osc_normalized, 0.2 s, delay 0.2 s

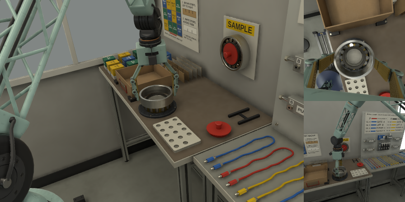R 587 562 67, 0 0 -100, 94 -34 0, 149. Camera 197 -421 646, 30 81 -50, 91 -40 -11

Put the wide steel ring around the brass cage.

[-0.001, 0.002, -0.075, 0.000, 0.000, 0.000, -0.59]
